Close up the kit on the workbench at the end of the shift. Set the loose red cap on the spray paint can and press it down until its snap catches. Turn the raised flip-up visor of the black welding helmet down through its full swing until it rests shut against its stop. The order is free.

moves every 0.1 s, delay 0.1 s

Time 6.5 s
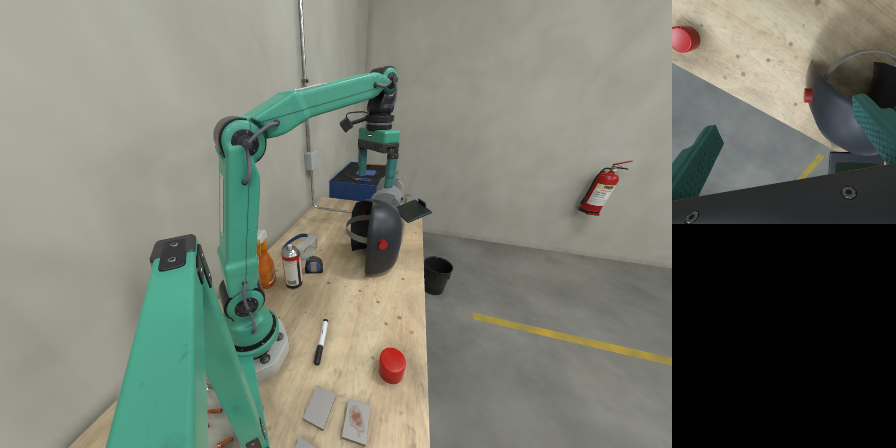C529 R526551398500600500455500589110

hold
R500503497
R501508494500499500500
R502515488
R503522482500498500500
R503530476500497500500
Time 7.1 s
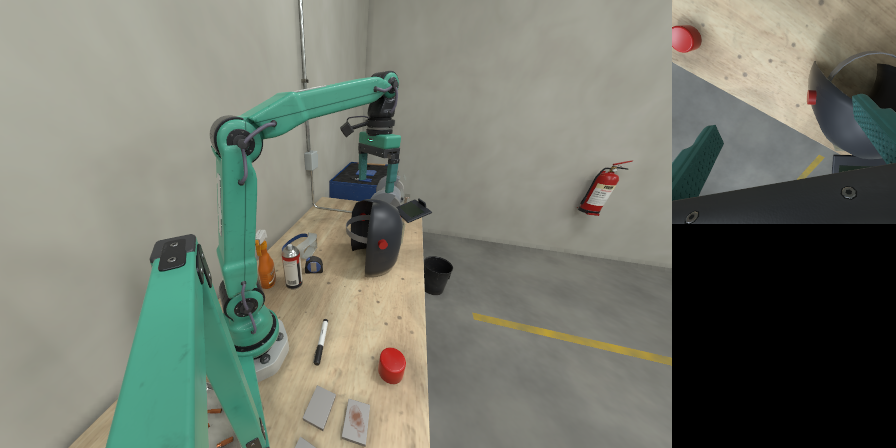C529 R526555396500600500454500589110

R504536470500497500500
R504541467500496500500
R504544466500496500500
R504545467500496500500
R504544466500496500500
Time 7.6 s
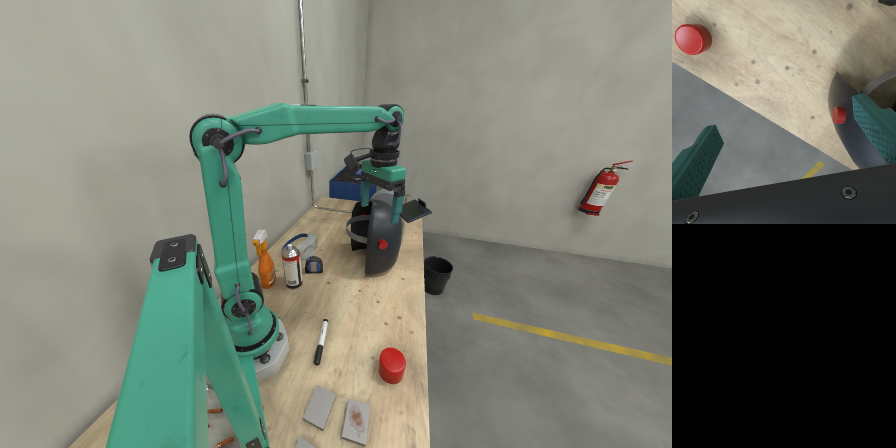C529 R528571383500600500449500586110

R504544466500496500500
R504544465500496500500
R504544465500496500500
R505544465500496500500
R505544466500496500500
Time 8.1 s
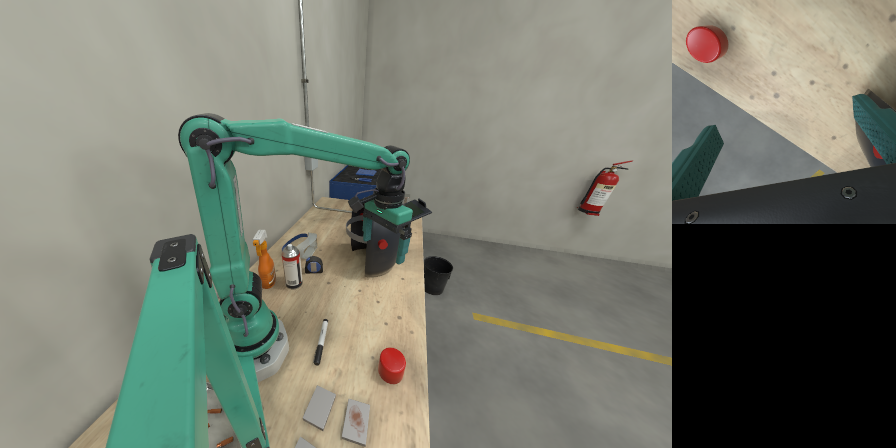C529 R530590368500600500444500583110

R504544466500496500500
R504544466500496500500
R505544466500496500500
R505544465500497500500
R505544465500497500500
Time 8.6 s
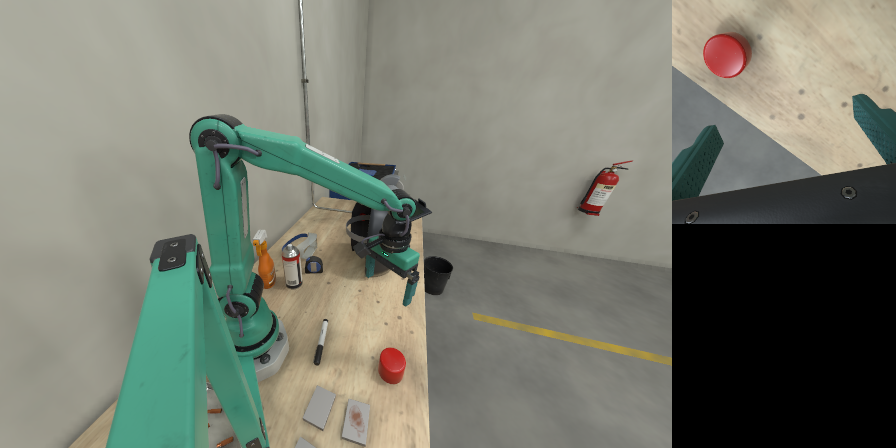C529 R532609353500600500439500579110

R504544465500496500500
R505544466500496499500
R504542469500496499500
R504537472
R503529478500497500500
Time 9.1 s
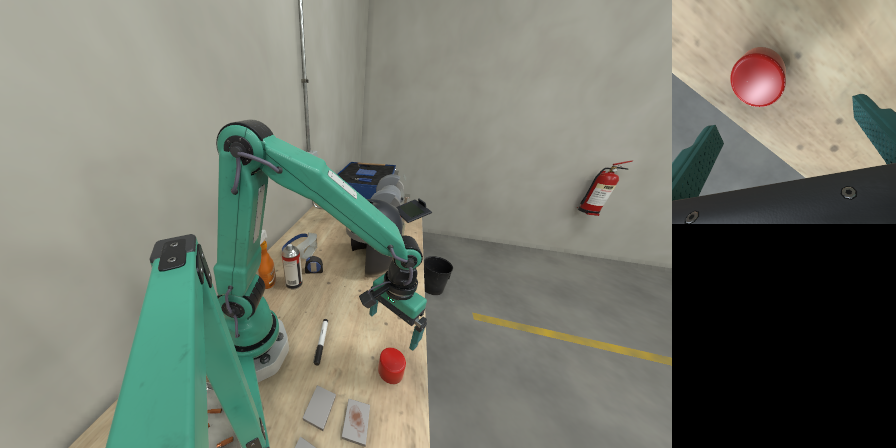C529 R534628339500600500435500576110

R502522483
R501514489
R501508494
R500503498
hold
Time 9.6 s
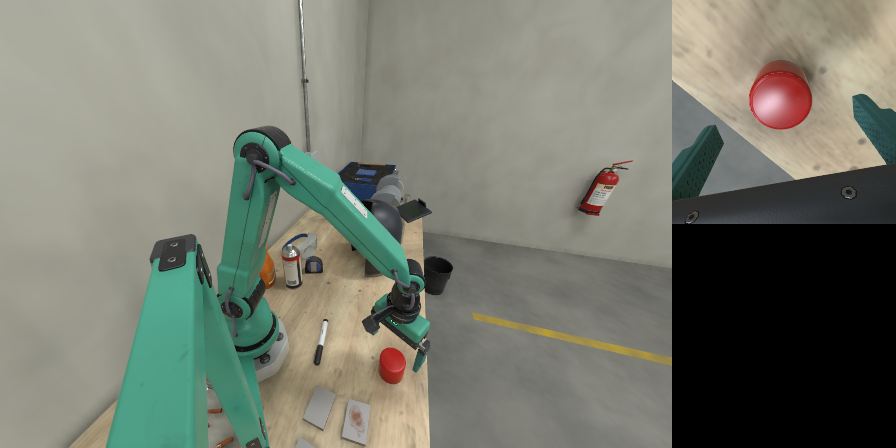C529 R535636333500600500433500574110

hold
R500500500500500500478
R500503500
R500506500
R500512499
R501516499
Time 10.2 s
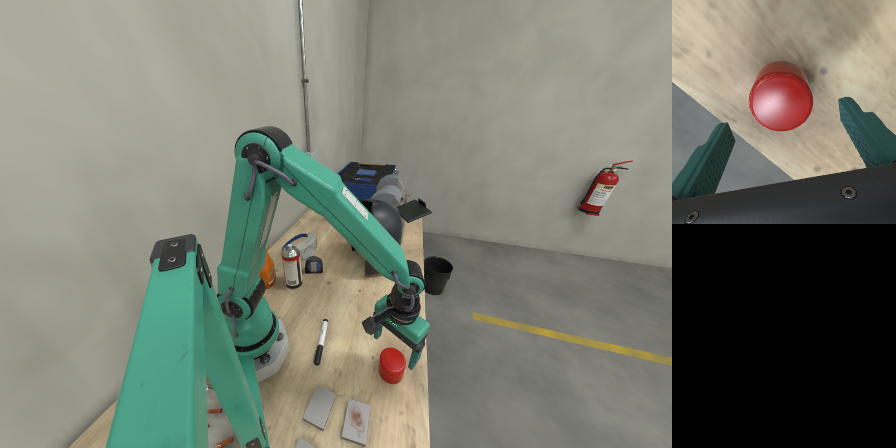C529 R535637333500600500433500574088

R501521499
R501524499
R501526499
R500527499
R500525499
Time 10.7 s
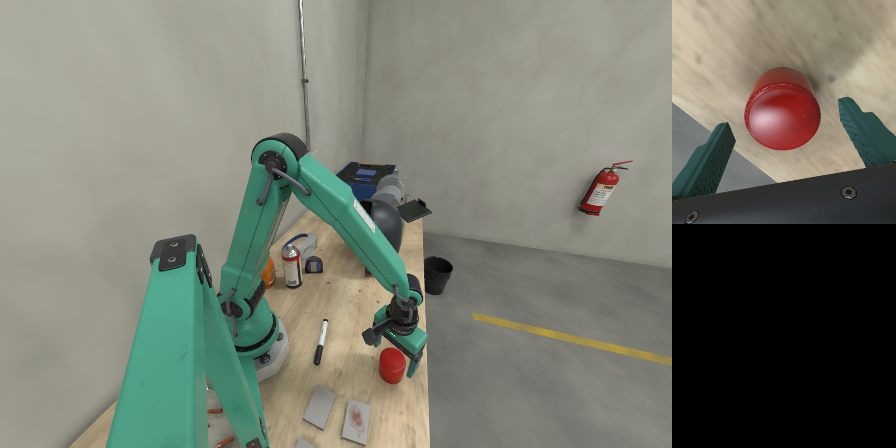C529 R535646332500600500433500574088

R500521499
R501516500
R500512500
R500507500
hold
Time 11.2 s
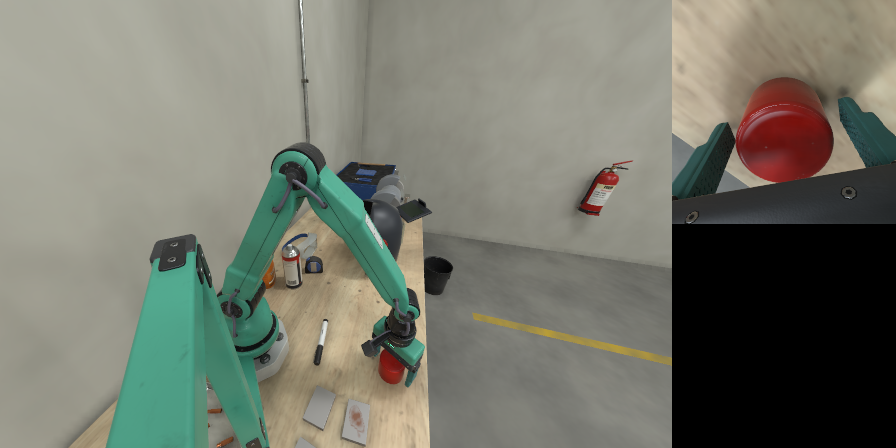C529 R535654332500600500433500574088

hold
hold
R500501501500500500460
R499501501500500500460
R499501501500500500460
R500501500500500500460
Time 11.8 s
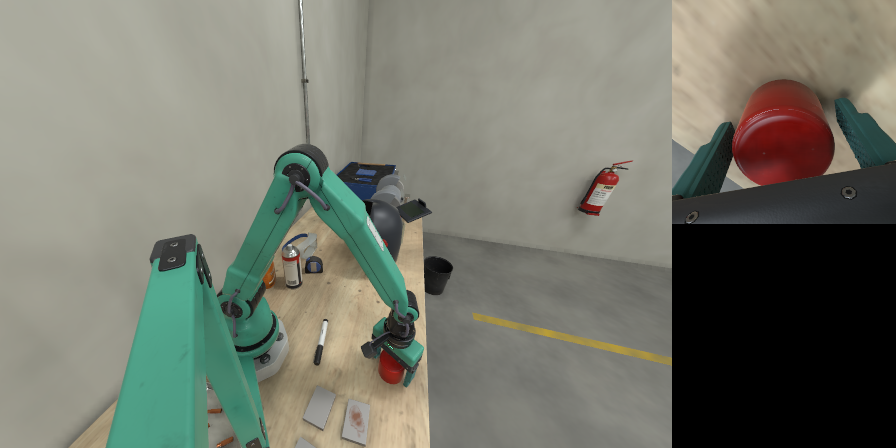C529 R535655332500600500433500574072

R500500500500500500460
R500500500500500500490
R500500500500500500490
R500500500500500500490
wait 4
R500495500500498500500
R500489501500495500500
R500480501500492500500
R500474501500490500500
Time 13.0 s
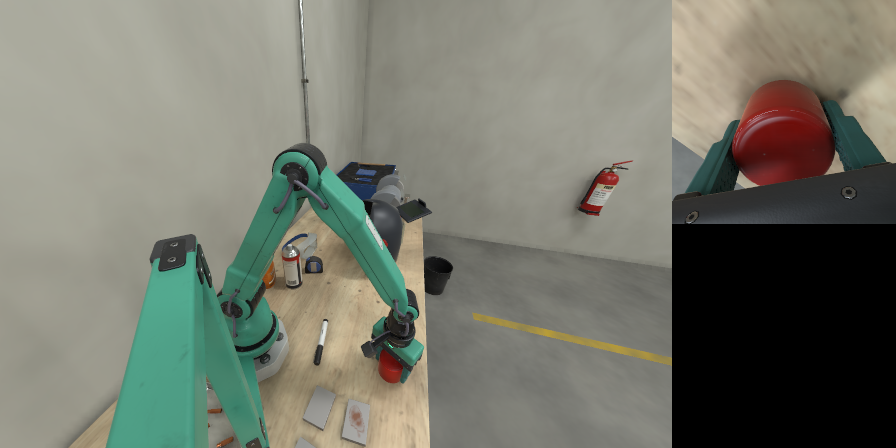C529 R535654332500600500432500573065

R499467502500486500500
R497463505500484500500
R494461510500482500500
R491460515500482500500
R488461521500481500500
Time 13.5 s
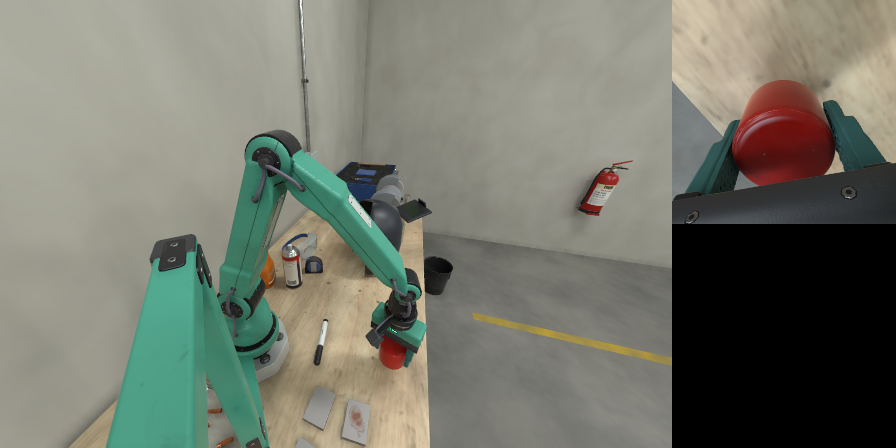C529 R534640334500600500418500558065

R486463525500481500500
R484464529500481501500
R483466531500482501500
R482468533500482500500
R481471533500482500500
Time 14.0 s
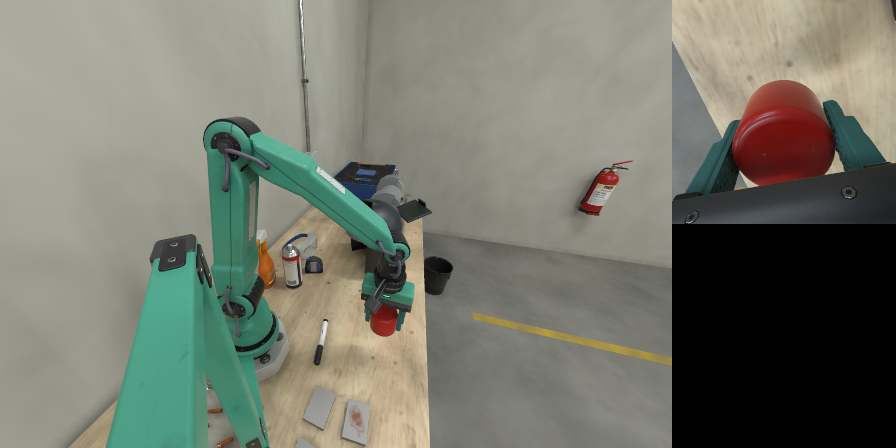C529 R528624345500600500405500533065

R481474532500481500500
R482477532500481501500
R481479532500481501500
R480480533500482500500
R478481535500482500500
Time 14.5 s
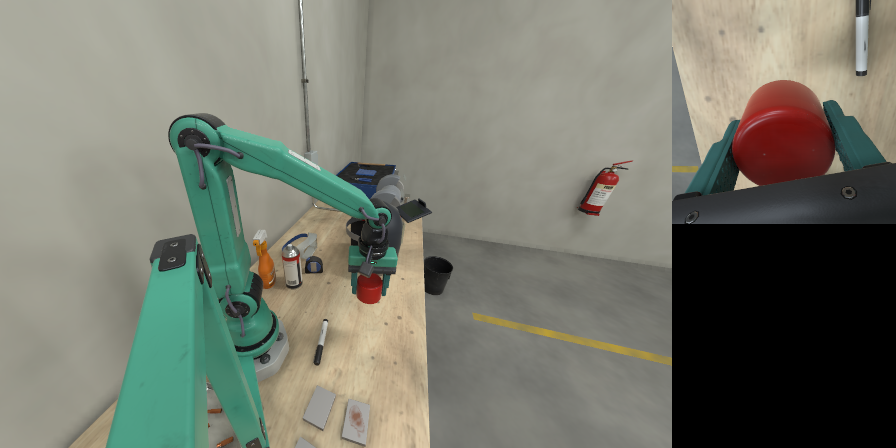C529 R520613359500600500400500505065

R476482536500482500500
R475483537500481500500
R475484537500481500500
R475486537500481500500
R474488537500482500500
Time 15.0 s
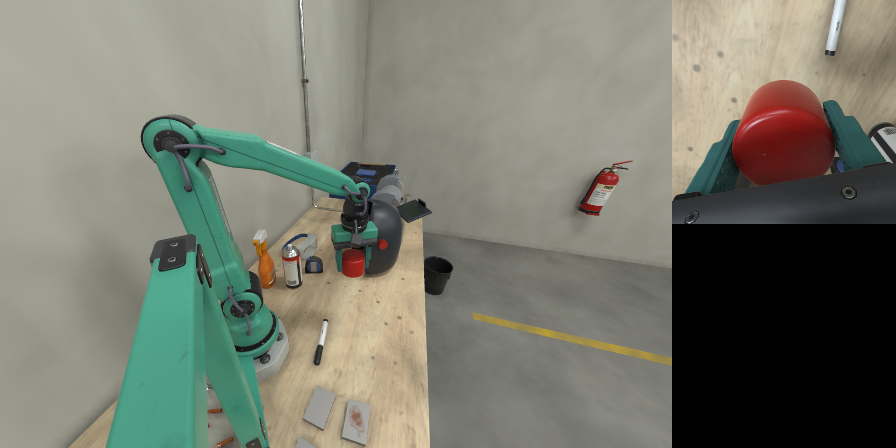C529 R510605374501600500403501478065

R475490537500482500500
R475493536500482500500
R474496534500481500500
R472498533500481500500
R469499531500481500500
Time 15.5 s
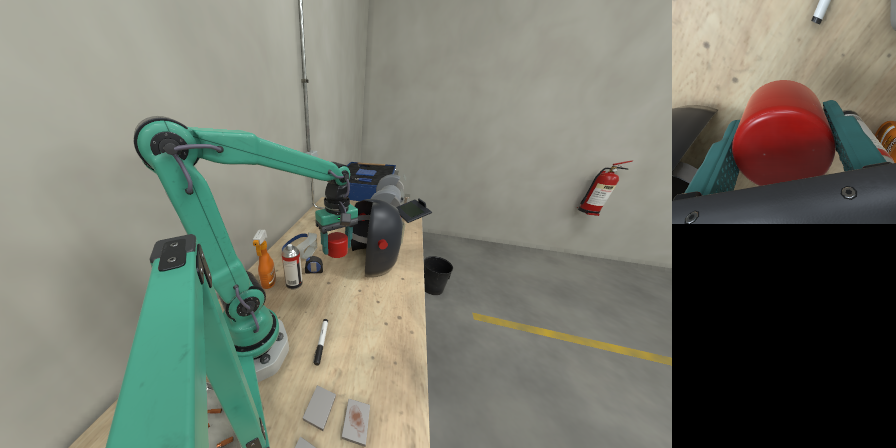C529 R499601390500600500412500452065

R465500530500482500500
R462501527500482500500
R460501525500482500500
R459500523500481500500
R459500521500481500500
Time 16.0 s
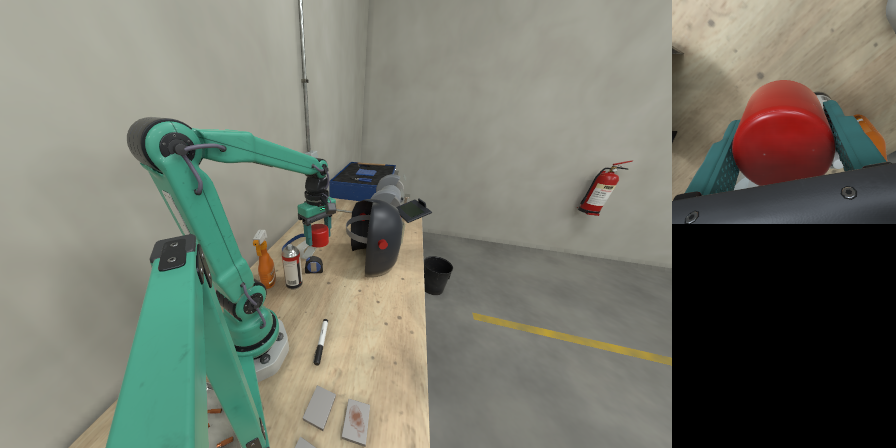C529 R484601402500600500429500430065

R460502519500481500500
R461505517500482500500
R465509513500484500500
R469512509500486500500
R475512506500489500500
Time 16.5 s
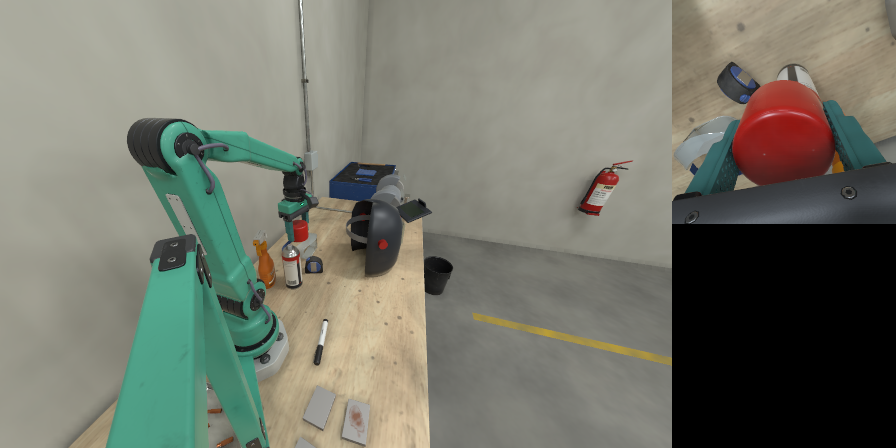C529 R466602410500600500451500413065

R481510504500492500500
R489506502
R495503501500498500500
hold
hold
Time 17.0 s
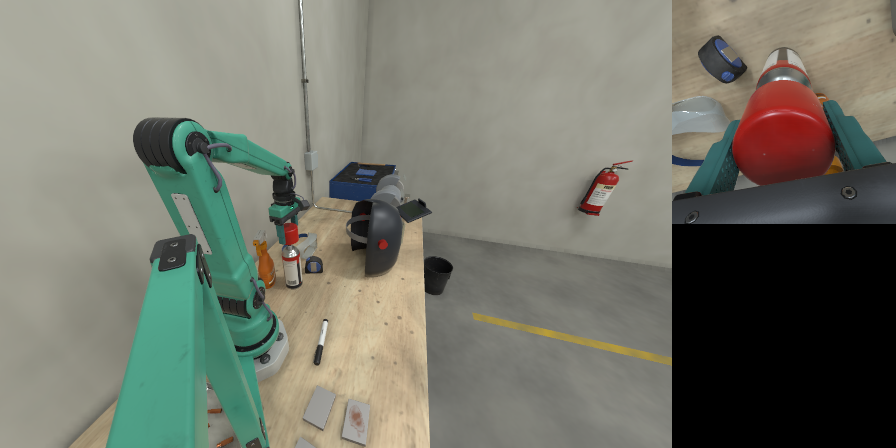C529 R459606411500600500461500408065

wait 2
R500502500
R500503500
R500505500
R500507500
R501507500
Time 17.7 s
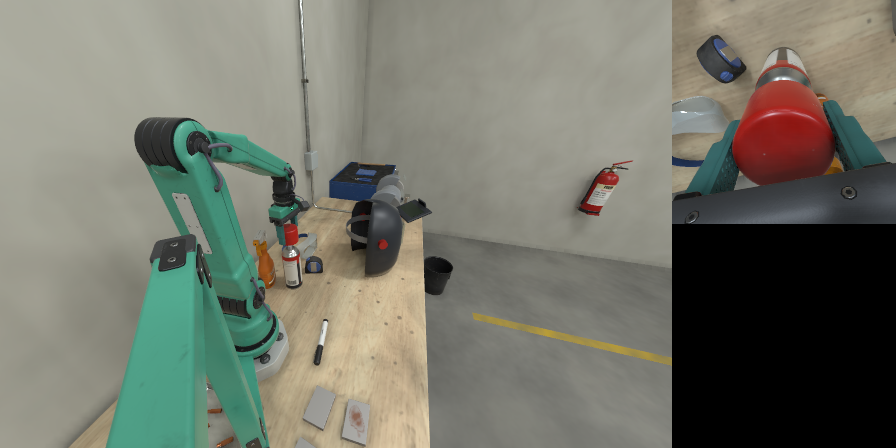C529 R459607411500600500461500408065

R501507500
R500507500
R500508500
R500508500
R500507500
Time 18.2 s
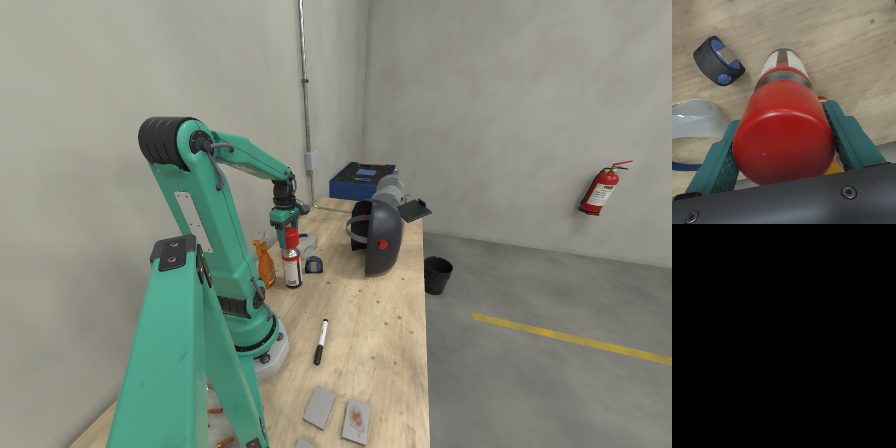C529 R459610411500600500461500408065

R500507500
R500507500
R500507500
R500507500
R500507500
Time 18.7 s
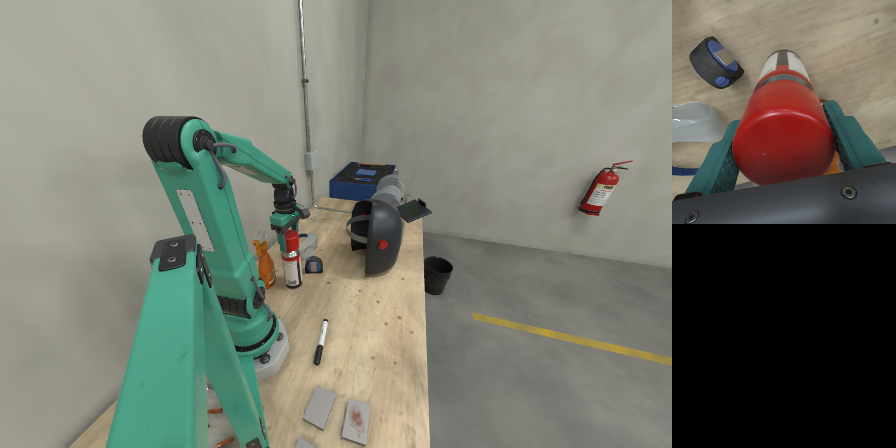C529 R459613411500600500461500408065

R500507500
R500507500
R500506499
R500505500
R500504500
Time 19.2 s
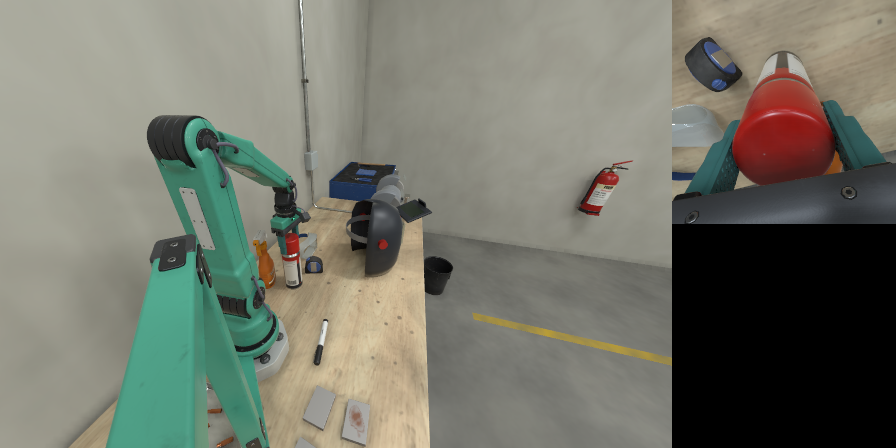C529 R459616411500600500461500408065

hold
hold
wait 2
R500501500
hold
R500502500
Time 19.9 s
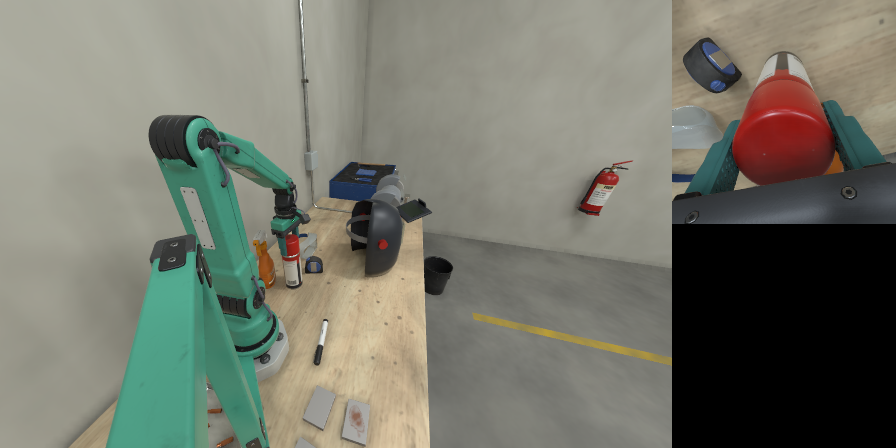C529 R459617411500600500461500408065

R500502500
R500502500
R500502500
R500502500
R500503500
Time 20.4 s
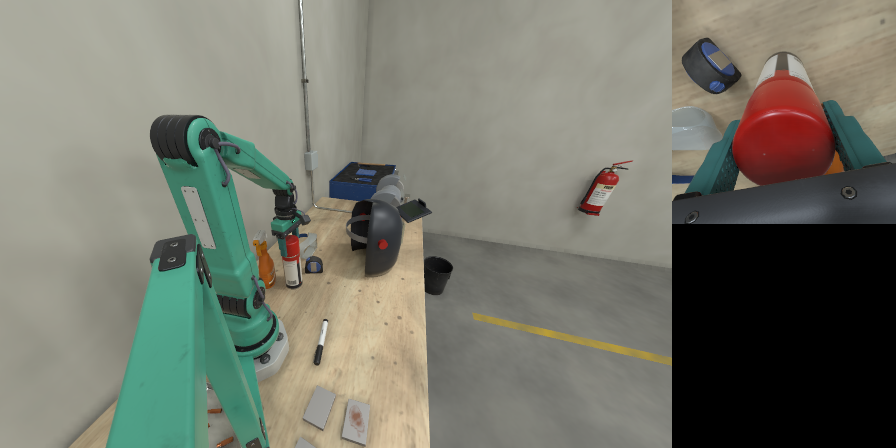C529 R459618411500600500461500408065

hold
R500502500
R500503500
hold
R500504500
R500505500
hold
R500506500
R500507500
R500507500
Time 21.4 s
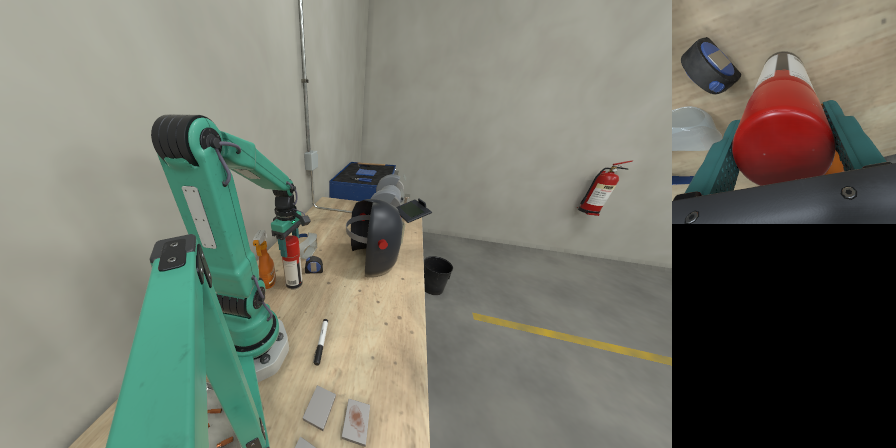C529 R459619411500600500461500408065

R500508500
hold
R500509500
R500510500
R500500500
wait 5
R501499500
hold
R500498500
R500497500
R500496500
R500496500
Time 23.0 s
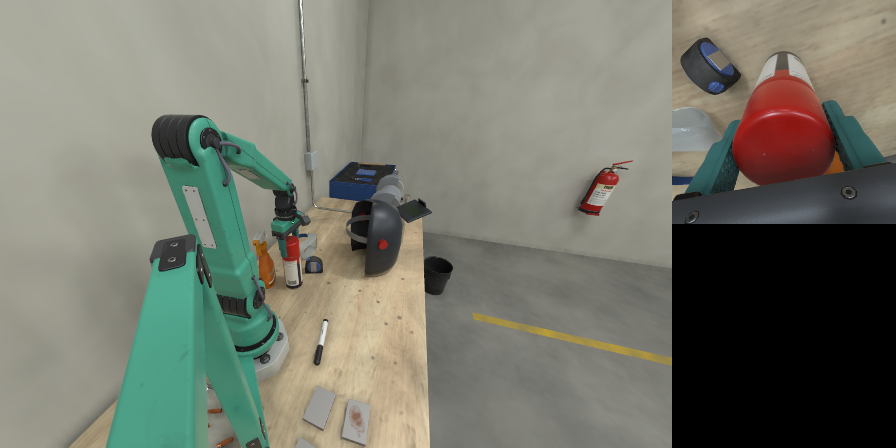C529 R459619411500600500461500408065

hold
hold
R500498500
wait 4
R500500500
R500501500
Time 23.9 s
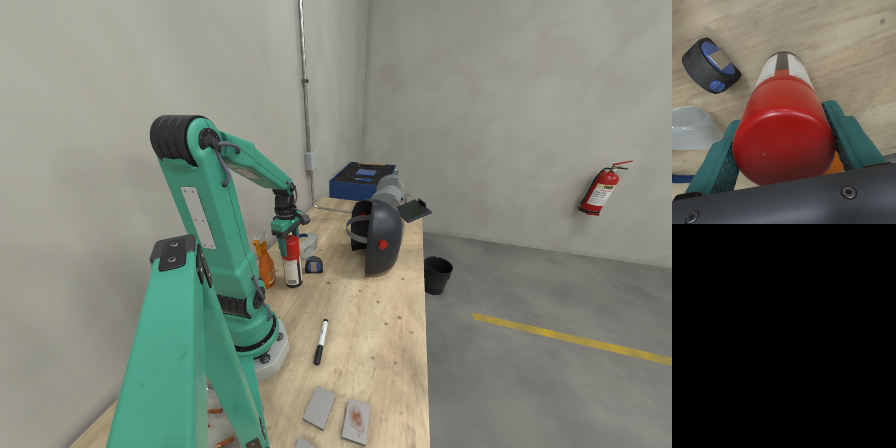C529 R459618411500600500461500408065

R500502500
R500502500
hold
R500501500
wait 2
R500500500500500500523
hold
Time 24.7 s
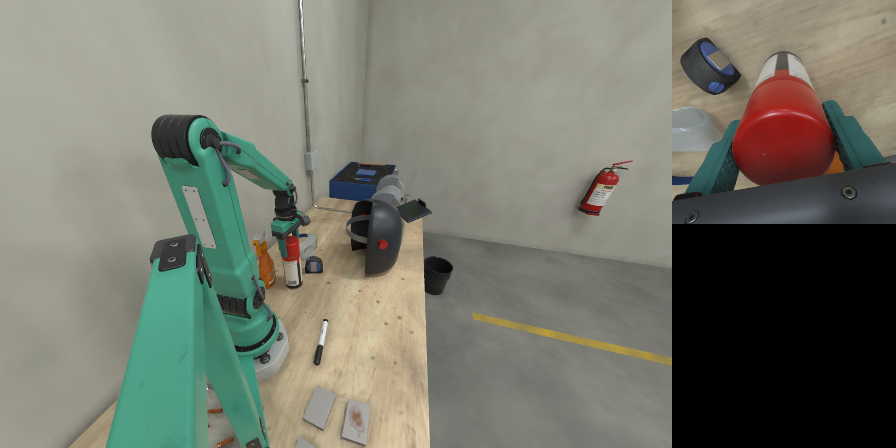C529 R459619411500600500461500408065

hold
hold
hold
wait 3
R500495500
R500488500
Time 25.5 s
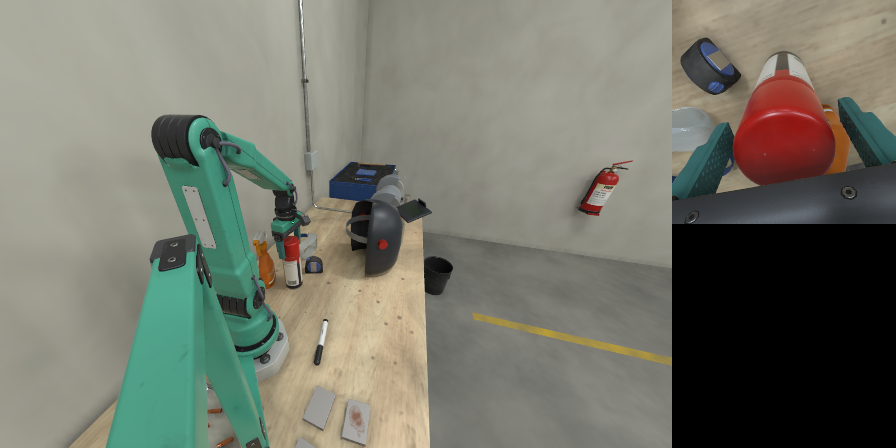C529 R459619411500600500461500408088

R500479500
R501472500
R501467500
R500467500
R500471500
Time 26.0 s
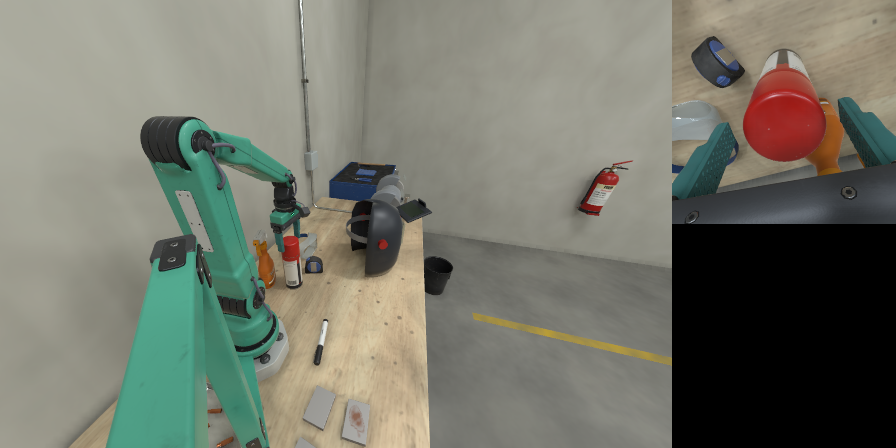C529 R459610411500600500461500408088

R500478500
R500487499
hold
hold
hold
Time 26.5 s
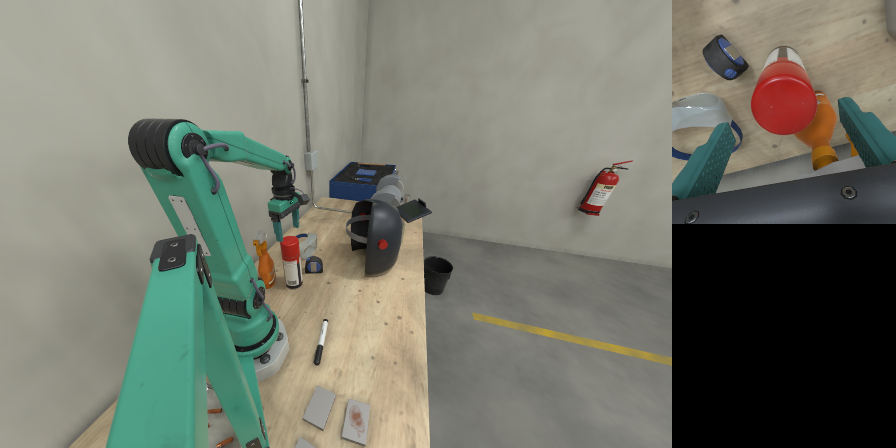C529 R459601411500600500461500408088

R504496501500500500460
R509492502501499500460
R516487503501498500460
R523484504502498499460
R530481505502497499460
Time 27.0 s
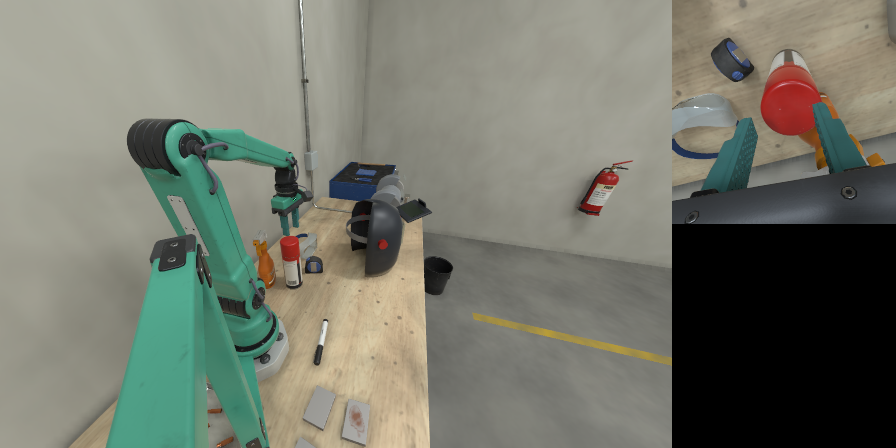C529 R463598412501600501462501407048

R535478505502497499460
R539478506502497499479
R541479506502497498500
R542481506502496498500
R543483505502496498500
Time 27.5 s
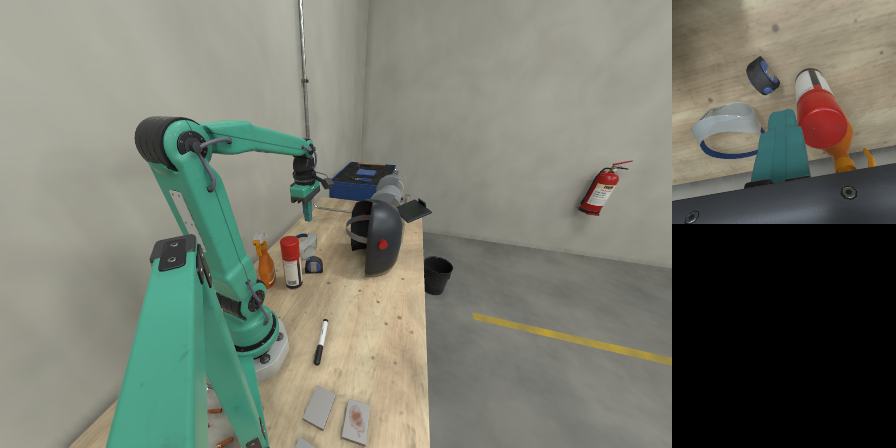C529 R478589414502600504466505406000

R544484505502496498500
R546485506502496497500
R547485506502497497500
R548486506502497497500
R548488506502497497500
